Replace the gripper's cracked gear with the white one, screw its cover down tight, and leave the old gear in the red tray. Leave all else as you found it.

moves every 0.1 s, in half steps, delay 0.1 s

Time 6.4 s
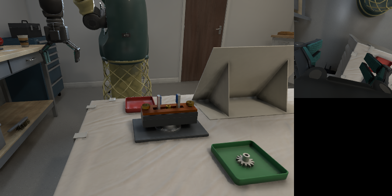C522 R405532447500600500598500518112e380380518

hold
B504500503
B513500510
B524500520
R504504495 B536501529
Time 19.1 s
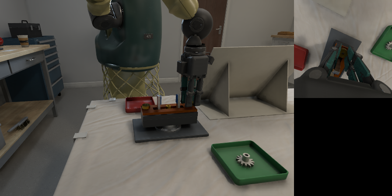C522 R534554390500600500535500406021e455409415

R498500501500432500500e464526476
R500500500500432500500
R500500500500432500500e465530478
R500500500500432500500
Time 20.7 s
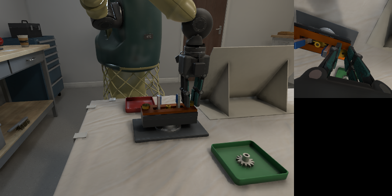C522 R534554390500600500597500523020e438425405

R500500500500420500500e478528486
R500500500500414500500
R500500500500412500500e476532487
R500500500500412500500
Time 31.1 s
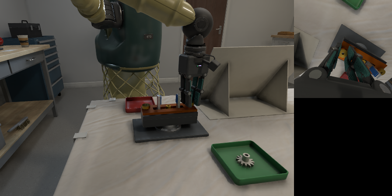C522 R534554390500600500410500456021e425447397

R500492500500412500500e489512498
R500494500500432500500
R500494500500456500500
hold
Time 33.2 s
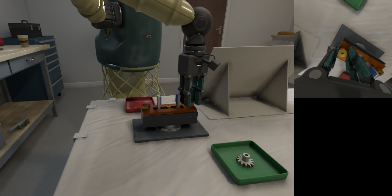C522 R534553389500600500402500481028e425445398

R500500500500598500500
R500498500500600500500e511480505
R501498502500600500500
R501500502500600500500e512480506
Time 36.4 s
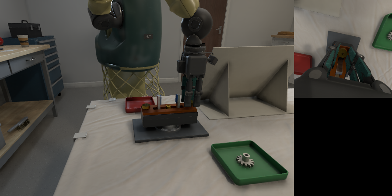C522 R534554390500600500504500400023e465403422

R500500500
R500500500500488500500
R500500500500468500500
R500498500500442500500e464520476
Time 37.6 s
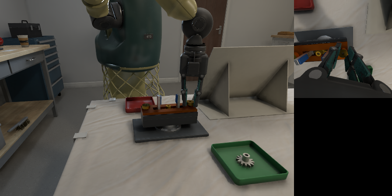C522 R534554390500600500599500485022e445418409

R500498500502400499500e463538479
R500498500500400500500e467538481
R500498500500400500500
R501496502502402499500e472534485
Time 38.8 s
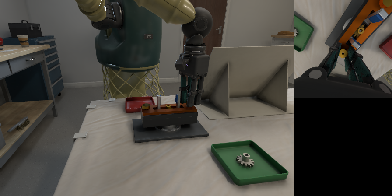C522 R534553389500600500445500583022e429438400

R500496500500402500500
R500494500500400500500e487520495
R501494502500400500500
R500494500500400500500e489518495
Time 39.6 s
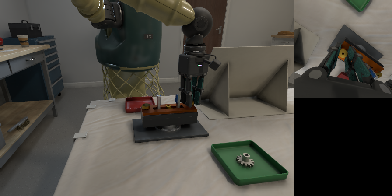C522 R534553389500600500415500448022e424447397

R500492500500432500500e493512497
R500492500500458500500e494504499
R500492500498482501500
hold
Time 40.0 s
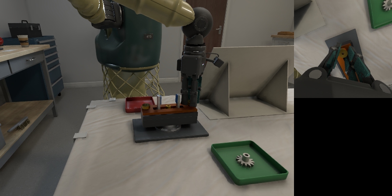C522 R534553390500600500452500412022e423450397

R500492500500500500500
hold
hold
R500492500500502500515
R500492500500502500506
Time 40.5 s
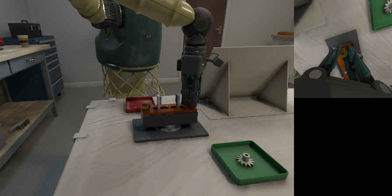C522 R534553389500600500455500411023e423449397

hold
hold
hold
hold
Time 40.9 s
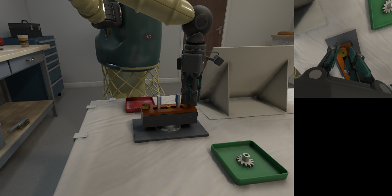C522 R534552389500600500454500411028e423449397

R500500500498512501500
R500500500498532501500
R501500502500556500500e501494502
R501500502500580500500
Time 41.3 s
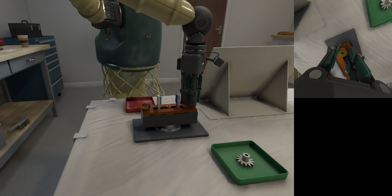C522 R534553389500600500444500417028e423448397

R498500501500596500500e505486504
R501498502500600500500
R501498502500600500500e505484504
R500498500500600500500
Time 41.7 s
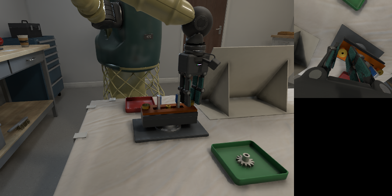C522 R534553389500600500402500480028e425444398

R500500500500600500500e508482504
R500500500500600500500
R500500500500598500500e511482505
R503498500500600500500
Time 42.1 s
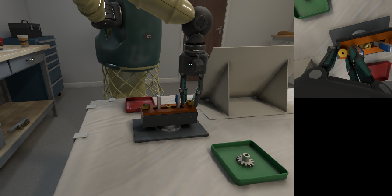C522 R534553389500600500411500546028e427441399

R501500502500600500500e512480506
R500500500500600500500
R500500500500600500500e515478507
R501498502501600502500
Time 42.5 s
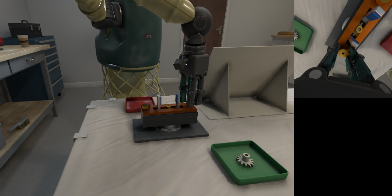C522 R534553389501600500477500597028e430435401

R500500503501600502500e519474509
R501498502500598500500e517474510
R500500500500598500500e518472512
R500502500500600500500e524470513
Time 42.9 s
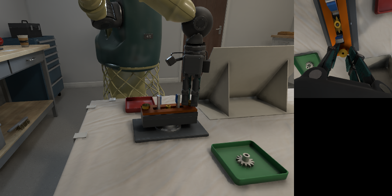C522 R534553390500600500551500586028e434429403

R501500502498600501500e525470514
R501500502500600500500
R500498500500600500500e529466517
R500498500500600500500
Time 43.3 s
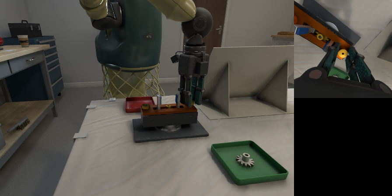C522 R534553390500600500597500526028e440422407

R500500500500600500500e535464522
R501500502500600500500
R501498502500600500500e540462526
R501498502500598500500
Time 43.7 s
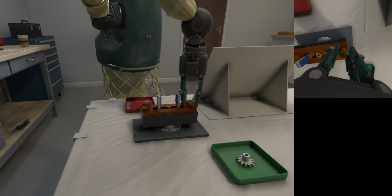C522 R534553390500600500587500451028e449413412

R501498502500598500500e548464530
R501500502500600500500
R500500500500588500500
R500500500500566500500e550470533
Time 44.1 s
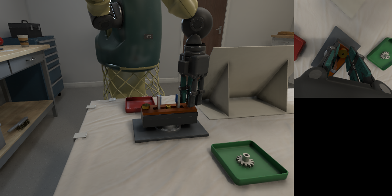C522 R534553390500600500530500405028e460405419

R500498500500542500500e542476529
R498498501500518500500
hold
R500500500
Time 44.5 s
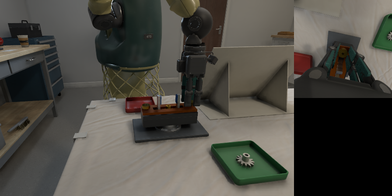C522 R534553390500600500504500400028e466402423

hold
hold
hold
R501500502
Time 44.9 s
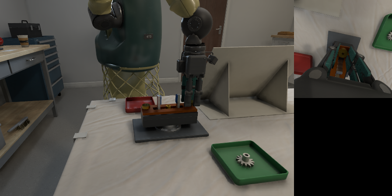C522 R534553390500600500505500400028e466402423

hold
hold
hold
R500498500500500500485
hold
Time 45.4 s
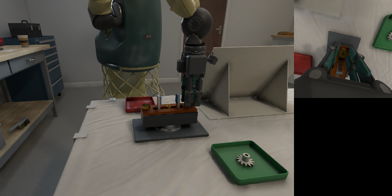C522 R534553390500600500505500400024e466402423

hold
hold
R501500502500496500500
R501500502500478500500
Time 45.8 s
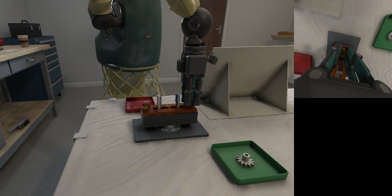C522 R534553390500600500505500400021e466402423

R501500502500456500490
R501500502500430500500e459524473
R501498502500410500500
R501498502502402499500e442538462
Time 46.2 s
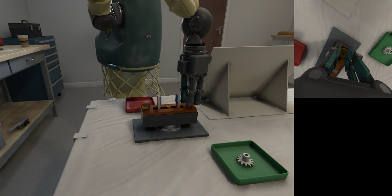C522 R534553390500600499544500410021e461405420

R501498502502398499500e441542461
R501498502500400500500e445544463
R503498500500400500500
R503498500502400499500e455542470
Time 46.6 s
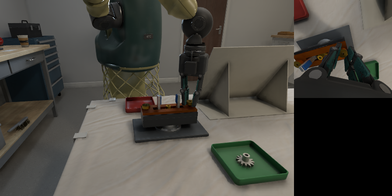C522 R534553390500600499594500466021e450413412

R503498500502398499500e456542472
R503498500500400500500e461542476
R503498500500400500500
R503498500500400500500e467538481
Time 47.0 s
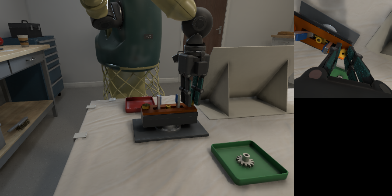C522 R534553390500600500591500541021e441421407

R503496500500398500500
R503496500502398499500e474534484
R503496500500400500500e475534486
R503496500500400500500
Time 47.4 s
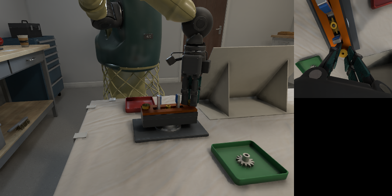C522 R534553390500600500537500593021e435429403

R503496500502400499500e479528490
R503494500500400500500e478530489
R503494500500400500500
R501494502502400499500e483524493
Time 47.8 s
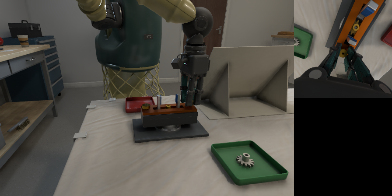C522 R534553390499600500453500588021e430437400

R501494502502400499500
R501494502502400499500e485522493
R503494500500400500500e485522493
R503492500500400500500
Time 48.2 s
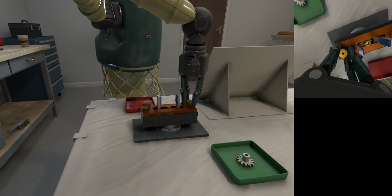C522 R534553390500600500408500540021e427440399

R503492500500400500500e487520495
R503494500500400500500e487520495
R501494502502400499500
R501494502500400500500e490516497
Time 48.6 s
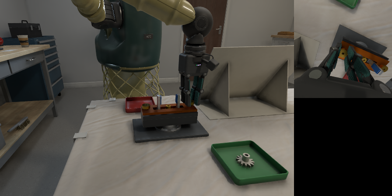C522 R534553390500600500406500465021e425445398

R501494502500404500500
R503494500502422499500e490514497
R503494500500444500500
R503494500500470500500
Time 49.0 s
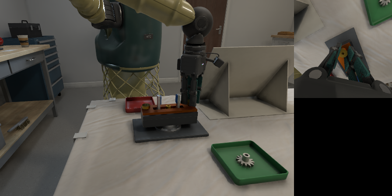C522 R534553390500600500447500415021e424448397

hold
hold
R501494502500500500514
R501494502500500500507
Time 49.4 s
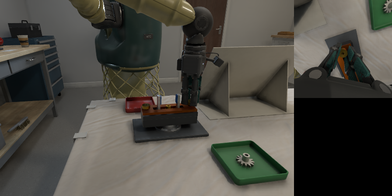C522 R534553390500600500454500411021e423449397

hold
hold
R500500500500504500500
R500500500500522500500
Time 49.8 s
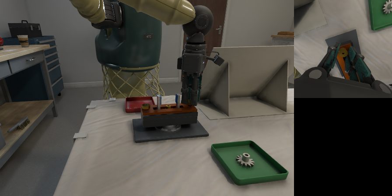C522 R534552390500600500453500412028e423448397

R501500502500544500500e500498500
R501500502500570500500
R498500501500590500500e507490503
R500500500500598500500
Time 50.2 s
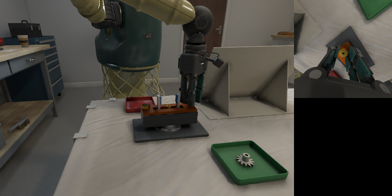C522 R534552390500600500416500445028e424446397

R501500502500600500500e508484504
R501498502500600500500
R500500500500600500500e508482504
R500500500500600500500
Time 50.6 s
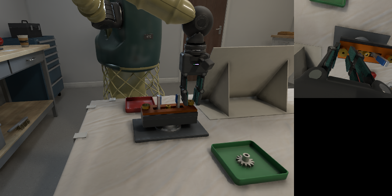C522 R534552390500600500400500509028e426443398

R500500500500598500500e511482505
R501498502500600500500
R500500500500600500500e512478506
R500500500500600500500
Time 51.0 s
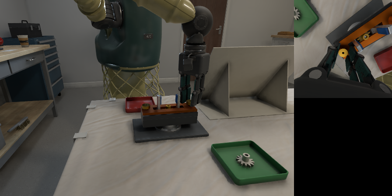C522 R534553390500600500435500576028e428439400

R500500500500600500500e516476509
R501498502500598500500e516478509
R500500503500598500500e516476509
R500498500500600500500
